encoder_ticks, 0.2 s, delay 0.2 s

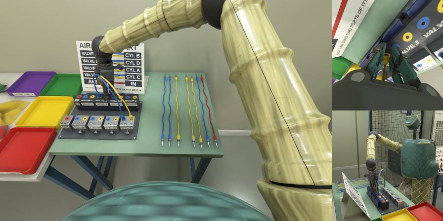R joints 115 -7 56 80 134 56 130, 706 305 926, -8 16 -98, -91 -42 0, 20. Torso joints 609. Camera 128 1 1454, 65 1 -76, 2 -100 0
3359,1971,2684,2953,3578,2680,3526,20,609

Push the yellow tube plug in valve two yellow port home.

3357,1971,2683,2954,3577,2678,3525,0,609
